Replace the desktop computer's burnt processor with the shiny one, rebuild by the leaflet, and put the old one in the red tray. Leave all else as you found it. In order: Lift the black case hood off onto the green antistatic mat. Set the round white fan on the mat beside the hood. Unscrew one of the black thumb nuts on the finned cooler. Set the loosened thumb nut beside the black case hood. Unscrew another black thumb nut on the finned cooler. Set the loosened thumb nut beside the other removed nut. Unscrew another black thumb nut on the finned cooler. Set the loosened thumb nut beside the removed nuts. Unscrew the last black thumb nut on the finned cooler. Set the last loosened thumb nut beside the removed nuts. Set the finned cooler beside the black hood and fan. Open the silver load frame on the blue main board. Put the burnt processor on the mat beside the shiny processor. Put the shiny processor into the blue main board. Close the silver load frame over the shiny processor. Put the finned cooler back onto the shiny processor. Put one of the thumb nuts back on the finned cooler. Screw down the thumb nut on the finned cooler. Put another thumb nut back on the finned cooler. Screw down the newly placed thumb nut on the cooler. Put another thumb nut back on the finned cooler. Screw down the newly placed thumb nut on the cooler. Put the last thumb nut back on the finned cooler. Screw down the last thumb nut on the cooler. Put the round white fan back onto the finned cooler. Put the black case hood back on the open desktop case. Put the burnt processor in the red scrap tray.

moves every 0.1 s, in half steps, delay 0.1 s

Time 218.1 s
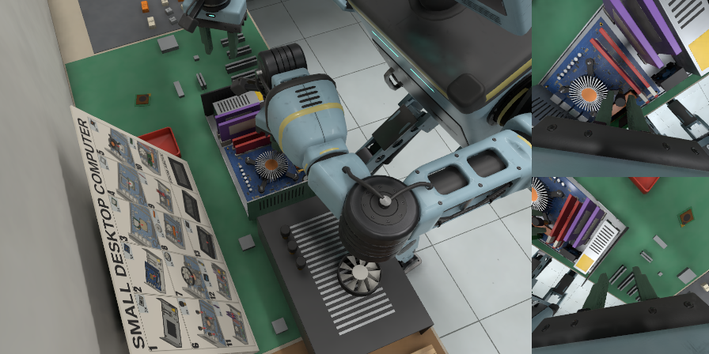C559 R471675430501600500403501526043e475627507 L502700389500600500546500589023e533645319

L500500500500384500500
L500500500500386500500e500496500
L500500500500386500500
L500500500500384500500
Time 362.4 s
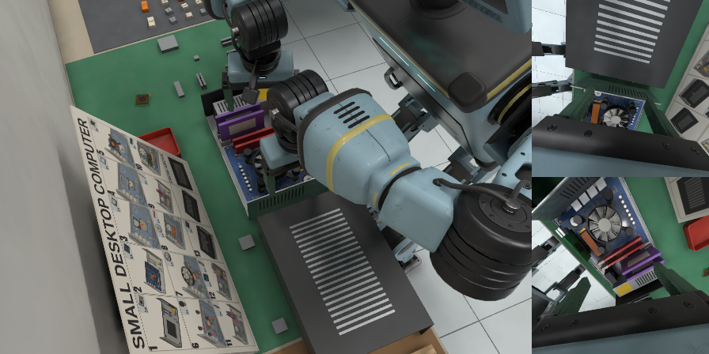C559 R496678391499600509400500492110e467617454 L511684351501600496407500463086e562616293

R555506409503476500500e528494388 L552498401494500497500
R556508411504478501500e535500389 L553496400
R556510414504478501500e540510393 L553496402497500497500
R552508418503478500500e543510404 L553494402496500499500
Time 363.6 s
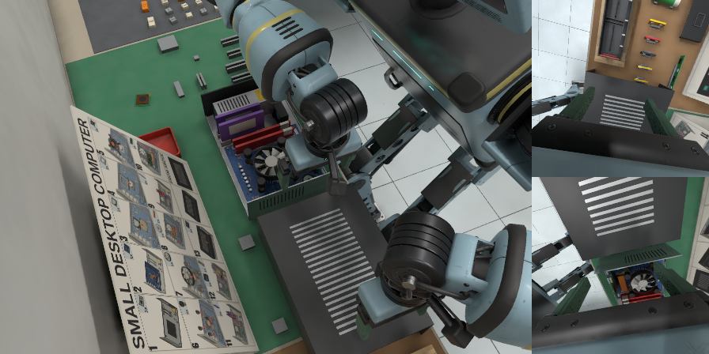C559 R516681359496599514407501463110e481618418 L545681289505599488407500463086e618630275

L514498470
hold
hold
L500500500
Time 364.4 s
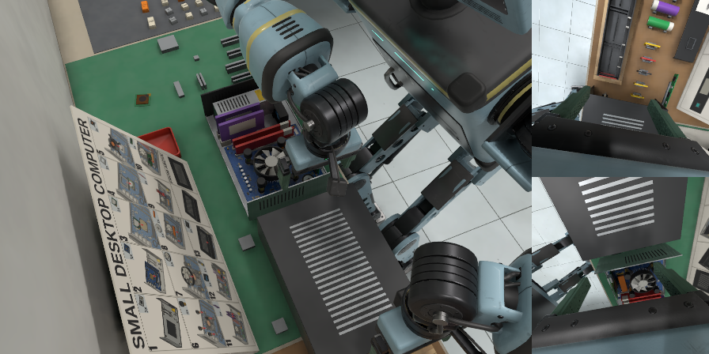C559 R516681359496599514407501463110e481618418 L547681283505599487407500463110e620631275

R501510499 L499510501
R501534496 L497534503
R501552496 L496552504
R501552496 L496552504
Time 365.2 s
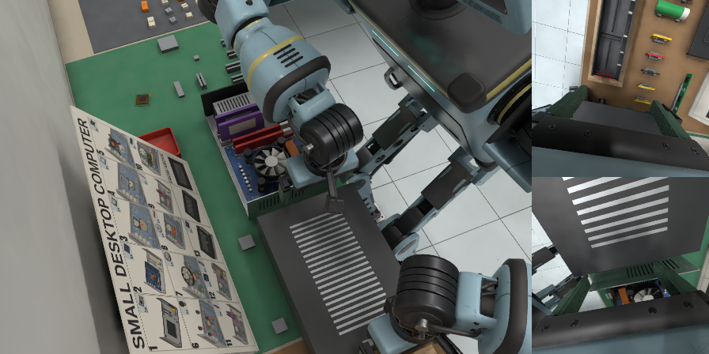C559 R517694358496599514407501463110e481626415 L546694284505599487407500463110e618634274

L500504500
hold
hold
R501498496 L497500506
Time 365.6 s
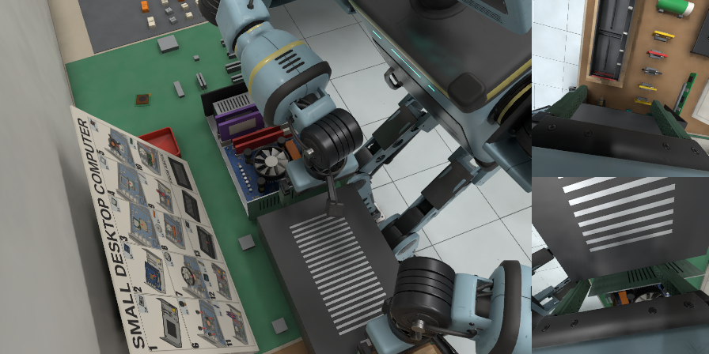C559 R517695357495599514407501463110e481626415 L546695284505599487407500463110e618634274

R502498491 L496500510
R504498487 L495498514
R506498484 L495496517
R508498483 L494496519
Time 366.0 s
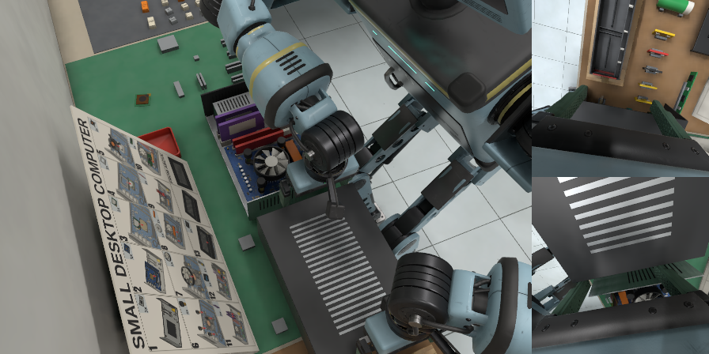C559 R517695357495599516407501462110e482626414 L546695285506599485407500463110e617634274

R508494483 L494494519504500501500
R506476481 L494476519
R507450480 L492450517
R509418481 L491420519
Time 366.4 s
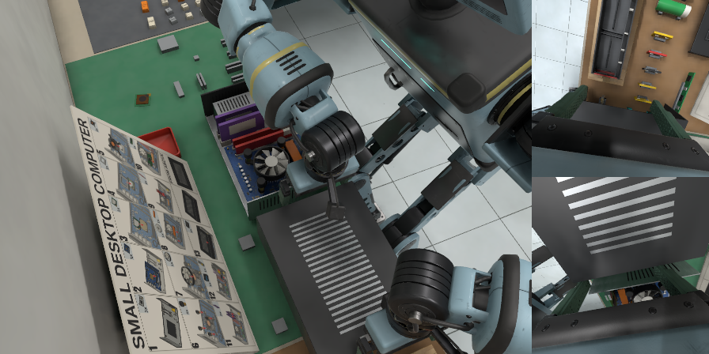C559 R517691357494598517408501462110e482624414 L546690285506599485407500462110e617633274

R509396487e513446512 L490402523e493462505
R504394501e507442525 L484398539e483452507
R497410521490500499500 L476410559504500504500e468462506
R484444550 L466442588503500506500e448472504
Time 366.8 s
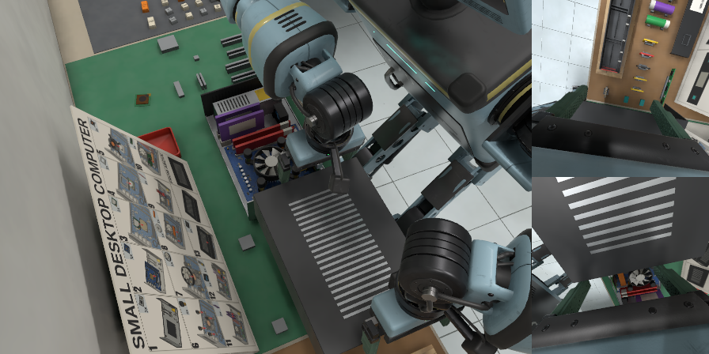C559 R515671361494598516407500462110e482614420 L544671289506599485407500463110e614625276

R475474572492500500500 L456476611505500507500e432472506
R470488584 L451492623505500507500e421462513
R468492587492500500500 L451496623505500507500
R469494588 L450496622
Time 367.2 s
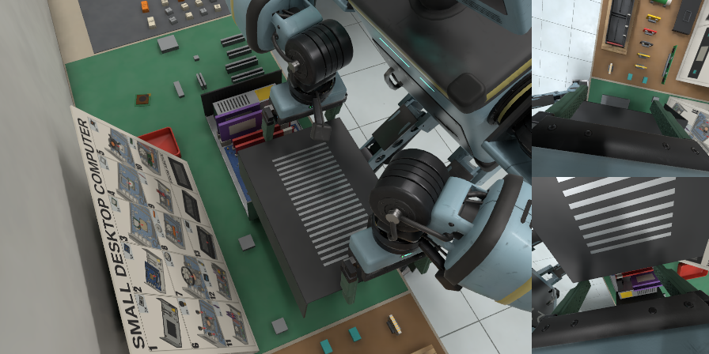C559 R507669381491599515408498462110e473611440 L536668309504598483407498463110e599619278

R469498588492500500500 L450498622505500507500e407462532
R469498585493500502500e480504606 L450496622505500510500e406460542
R469496585e487504607 L452496621e408462549
R470494586493500499500 L455498624506500508500e407466556
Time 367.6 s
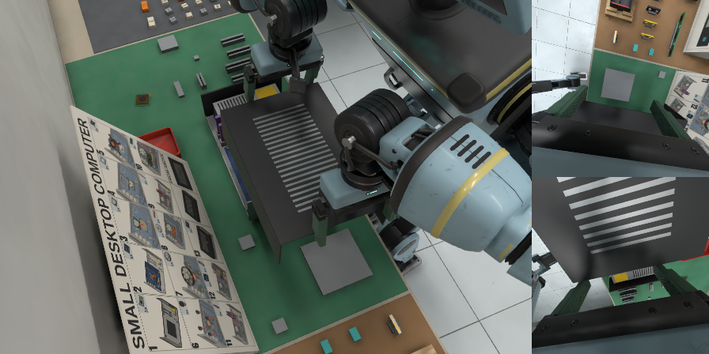C559 R499669403489598514407495462110e468613463 L528668331502598482407495463110e580611286

R469492588492500500500 L455498624e407470564
R468492587493500502500 L453496624506500508500e410474570
R467496581493500502500 L455496618506500508500e417478574
R478508558 L464508594
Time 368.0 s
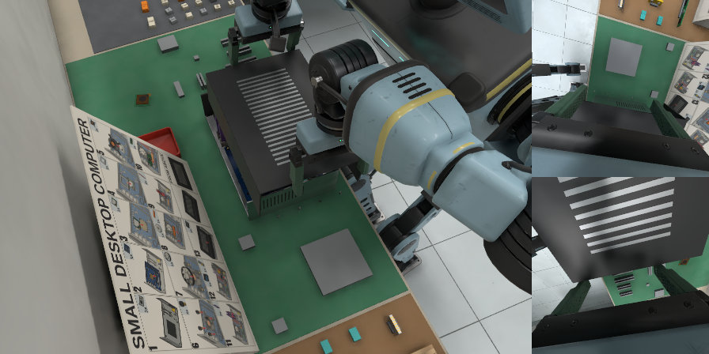C559 R491669425487598513408493462110e470618489 L520669353500598481407493463110e562605299

R487518529 L472518567506500505500
R497512503 L482514541
L489502525507500507500
R508496483493500499500
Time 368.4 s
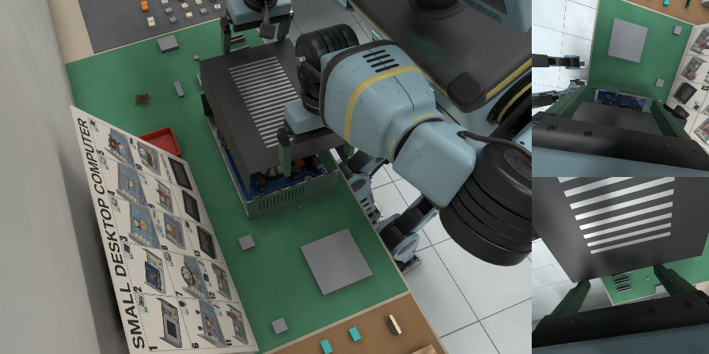C559 R488672431487598513408493462110e471622497 L517672359500598481407492463110e556606304

hold
hold
hold
R505508483 L490506520
R503518484 L490516520506500505500
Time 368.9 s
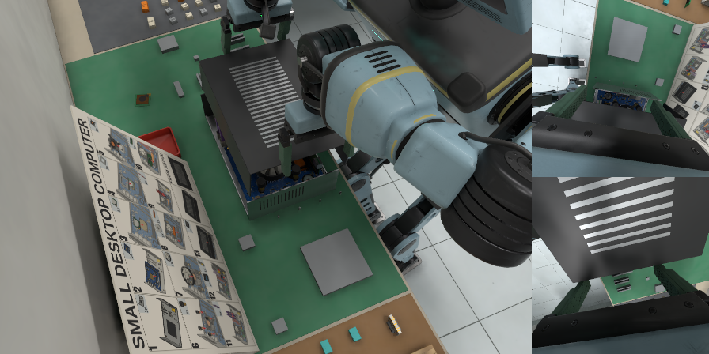C559 R488672431486598513408492462110e471623497 L517672359499598481407492463110e556606304

R501518484 L487518521
R499514483493500499500 L485512519
R496508480 L484504515
R495502479 L482500514
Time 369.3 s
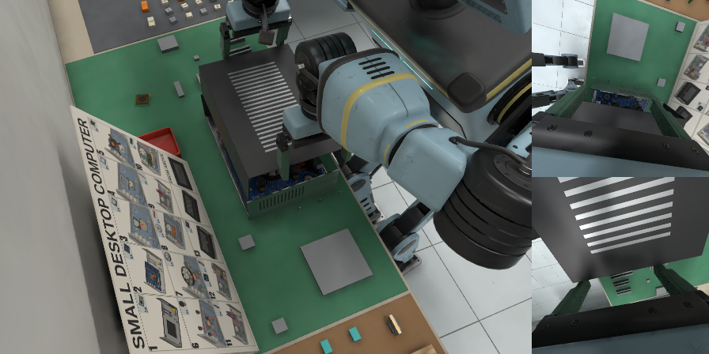C559 R487676431486598513408492462110e470625497 L516676359499598481407492463110e555608304

R497500479494500495500 L482500514507500501500
R499502480494500492500 L484502515508500497500
R499506480495500490500 L484504515508500497500
R500506482497500492500 L487504515510500498500
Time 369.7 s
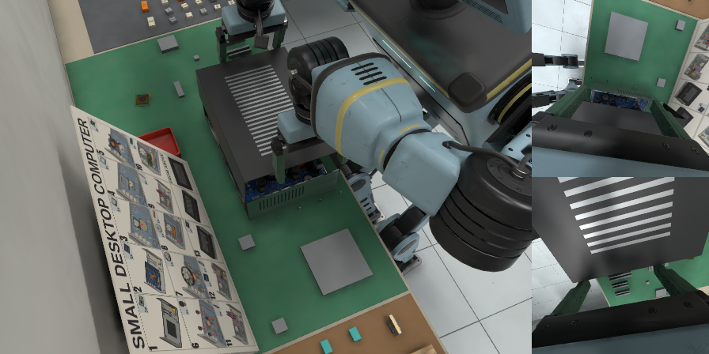C559 R485677430490599513408495462110e470626497 L514677358502598482407496463110e553610304

R503502481495500493500 L488502516508500500500
hold
hold
hold
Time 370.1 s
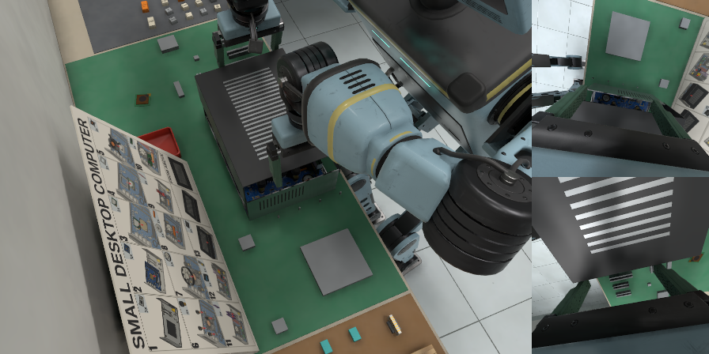C559 R485679430493599515408499462110e470627496 L514678358505598483407499463110e553611304

hold
R506506484 L492506517
R509518484494502497500 L494520519507498504500
R509532484 L494532519e490510505
R511542485 L495540520
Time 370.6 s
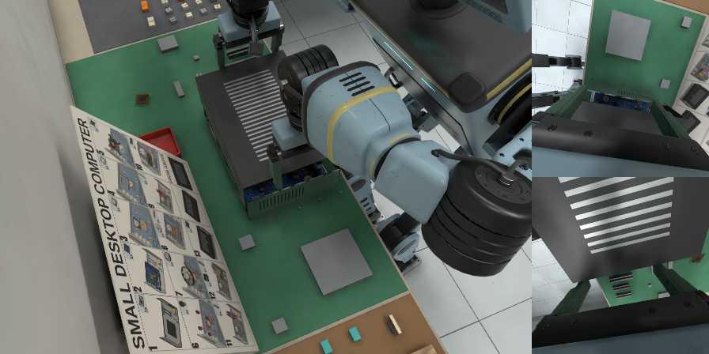C559 R485681430493599515408499462110e469629496 L514682358505599484407499463110e552613304

R512546487e494516495 L495544520
R512548487494502495500e494518495 L495548520507500501500
R511538488e496514496 L495536520
R509524487 L494520519
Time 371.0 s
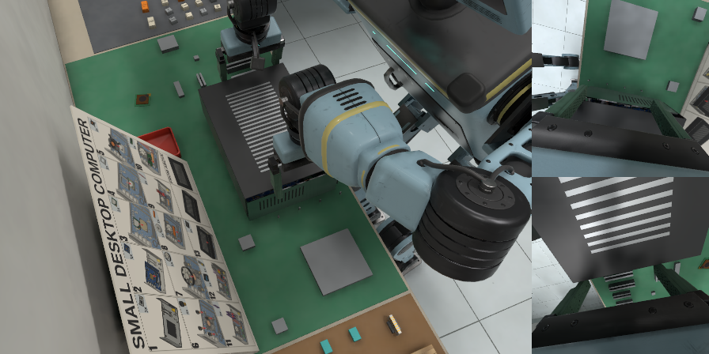C559 R485692430493599515408499462110e468632496 L514692358505598483407499464110e550617304

R509514487 L494510519
R508512485 L494510519
R508512485
hold
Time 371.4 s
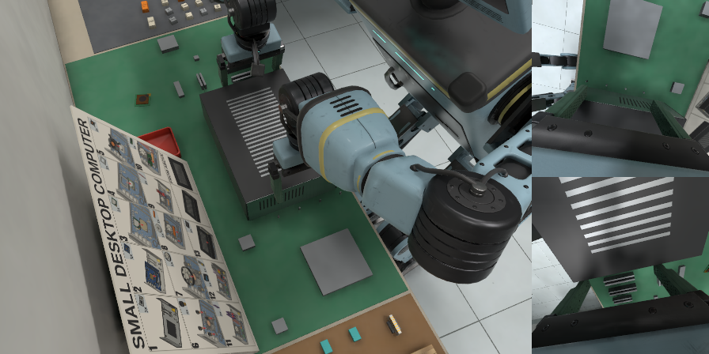C559 R485694430493599515407499462110e468633496 L514694358505599484407499463110e549618304

hold
hold
hold
R503510497494500497460 L498508509
R499508507494500497460 L501506499
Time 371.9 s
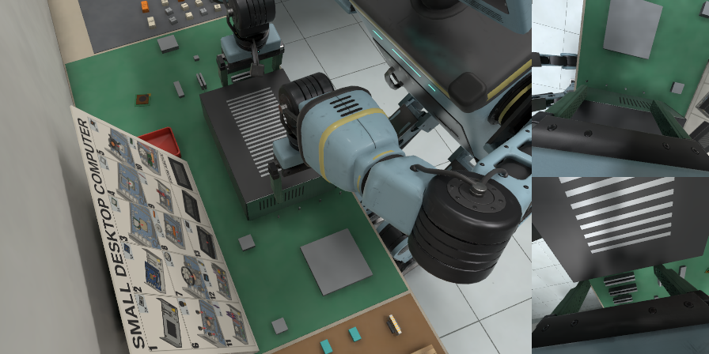C559 R485694430494599515407500462110e468634497 L514694358505599484407499463110e550618303

R492488512497500497460 L504490493
R481466512497502500460 L508468491
R449476505497508500460 L525446493
R419500500496512499472 L541436496e536460487
